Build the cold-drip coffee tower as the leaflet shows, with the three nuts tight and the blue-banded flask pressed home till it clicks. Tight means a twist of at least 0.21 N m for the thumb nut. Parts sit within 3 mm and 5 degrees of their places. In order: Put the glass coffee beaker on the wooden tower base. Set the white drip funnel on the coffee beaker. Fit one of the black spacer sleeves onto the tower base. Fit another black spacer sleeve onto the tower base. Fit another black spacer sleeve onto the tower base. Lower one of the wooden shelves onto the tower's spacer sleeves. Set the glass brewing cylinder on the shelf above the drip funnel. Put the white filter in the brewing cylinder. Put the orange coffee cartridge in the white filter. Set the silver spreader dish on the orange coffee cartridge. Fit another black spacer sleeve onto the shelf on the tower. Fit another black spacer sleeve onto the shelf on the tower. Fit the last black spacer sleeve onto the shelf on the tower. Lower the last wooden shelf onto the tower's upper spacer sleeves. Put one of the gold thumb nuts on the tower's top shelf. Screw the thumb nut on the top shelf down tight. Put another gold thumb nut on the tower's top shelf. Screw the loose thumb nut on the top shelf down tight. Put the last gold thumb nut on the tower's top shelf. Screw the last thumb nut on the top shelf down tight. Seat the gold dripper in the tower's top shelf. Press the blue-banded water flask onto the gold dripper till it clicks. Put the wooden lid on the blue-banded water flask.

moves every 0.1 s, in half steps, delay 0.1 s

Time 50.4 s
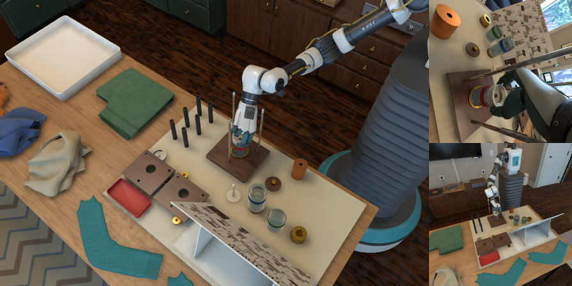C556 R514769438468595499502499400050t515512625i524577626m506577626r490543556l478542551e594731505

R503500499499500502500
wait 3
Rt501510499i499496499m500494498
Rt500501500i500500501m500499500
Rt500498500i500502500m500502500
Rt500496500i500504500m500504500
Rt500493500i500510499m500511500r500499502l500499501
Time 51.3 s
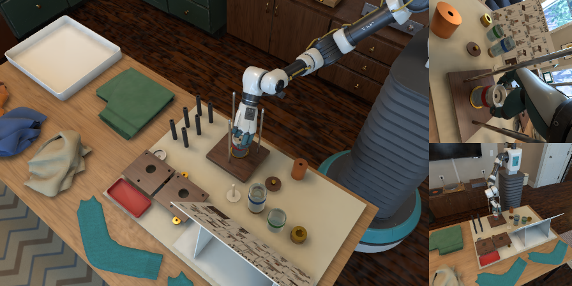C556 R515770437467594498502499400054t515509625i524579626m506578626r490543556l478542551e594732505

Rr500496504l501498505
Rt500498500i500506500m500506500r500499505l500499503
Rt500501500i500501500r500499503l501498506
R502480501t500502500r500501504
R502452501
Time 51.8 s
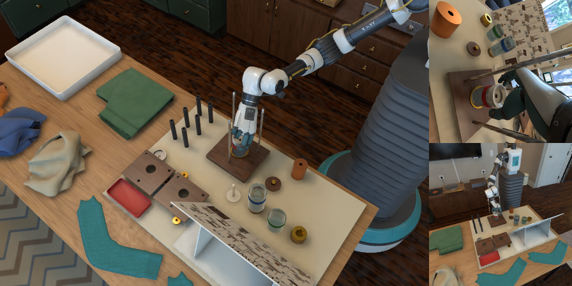C556 R515770437467595498502499400068t515505625i524588625m506588626r490541561l478540556e594732505

R502430501t500501500r500501503l500500502
R504422500r500500502
R502420501
R502420501r500499501
R500420500r500499501
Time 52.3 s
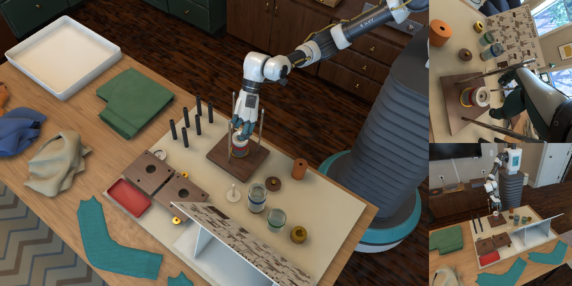C556 R514752438467594498502499400067t515506624i524587625m506588626r490541565l478539559e590727507

R503422499
R503420499r500499501
R504418501r500500501
R504416501
R503420499
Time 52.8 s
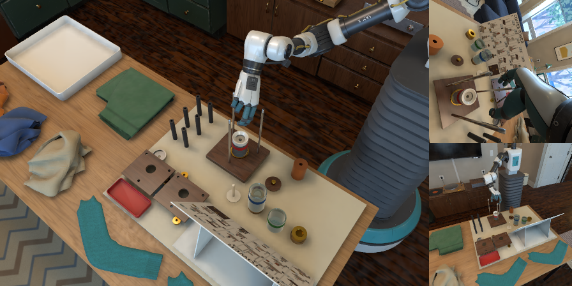C556 R514732438467594498502499400067t515506624i524587625m506588626r490540566l478539559e585720506

R500436504499506497500
R496462516500514496500
R491482529499522491500
R487494536498530489500
R483500539496534488500
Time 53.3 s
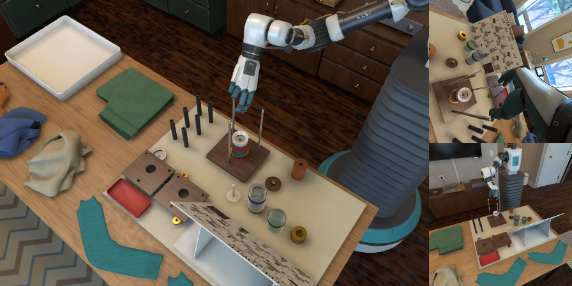C556 R513721442472596501490498401067t515506624i524587625m506588626r490540566l478539559e581715506

R484504537493534489500
R484508532493534491500
R482512530493534491500
R481516527493534489500
R479518526491534490500
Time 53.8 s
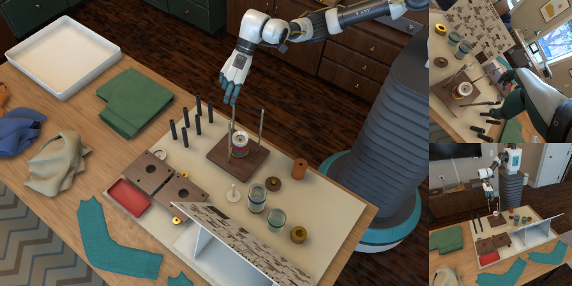C556 R508724451483598503459495409067t515506624i524587625m506588626r490540566l478539559e581713514

R479522526491534490500
R479526526491534490500
R479530526490534492500
R477530526490534492500
R477532528490536492500
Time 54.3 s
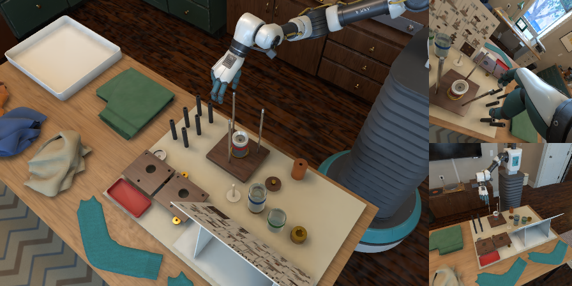C556 R502732458492600498432493427067t515506624i524587625m506588626r490540566l478539559e582713519

R477536526488534493500
R477538526488534493500
R477540526488534493500
R479538526489534494500
R483538528489534494500
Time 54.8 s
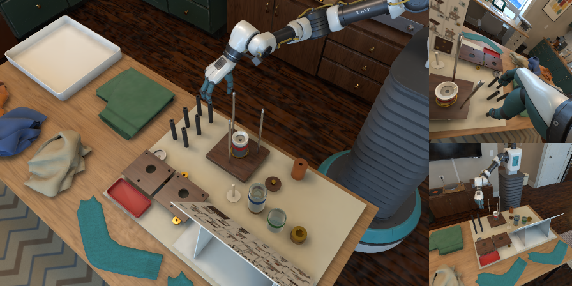C556 R495742464498599488412492452067t515506624i524587625m506588626r490540566l478539559e584715522

R485536529488534493500
R485536529487534495500
R486534527487534495500
R488532525488534493500
R488530525488534493500
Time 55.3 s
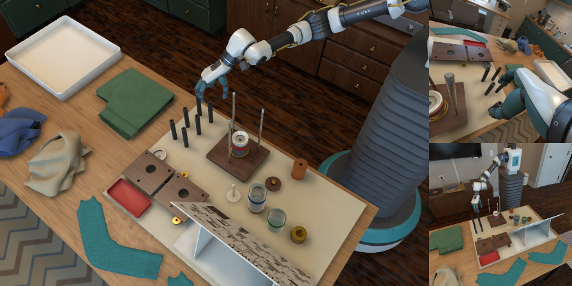C556 R490753471498597478402494483067t515506624i524587625m506588626r490540566l478539559e587718523

R490528526487532495500
R490528526487532495500
R491526524487532495500
R494518517491526496500
hold
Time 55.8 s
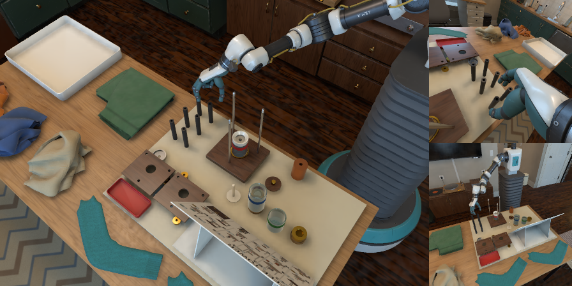C556 R486761478496594467401500512067t515506624i524587625m506588626r490540566l478539559e588720523

R502498501
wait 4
Rt500498500i499503500m500494498
Rt500493501i496509501m499478490
Rt500486500i494513500m499463472
Rt500485498i494512499m500464460
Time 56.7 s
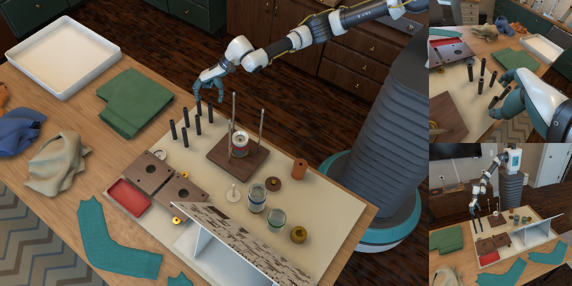C556 R486761478495594466401500515067t515503625i523591626m506580623r490540566l478539559e589721522

Rt500489498i496509498m500478463
Ri496506498m501492477
Rm501497492
Rm500500495
R502498501t500510502i499495502
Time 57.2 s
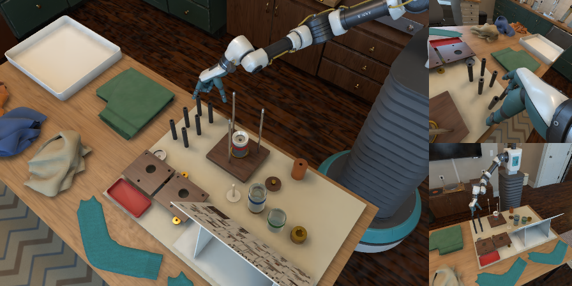C556 R486761478495594466401500515071t515488623i516606624m506543577r490540566l478539559e589721522

R504510501t500517502i499488502
R504526500
R506538500t500511500i500488500
R504538500t500508499i500490499
R504526500t500510500i500490500
